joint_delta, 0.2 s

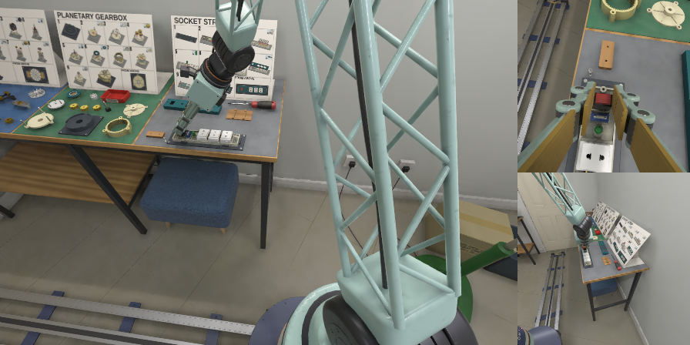R joints -4 32 120 -101 -33 -132, 760 233 59, 27 55 -79, 90 -43 0, 27. Torso joints 18. Base. Camera 53 186 591, 61 -20 -77, -32 -95 0

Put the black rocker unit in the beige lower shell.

R499500499494501506473 B500500500
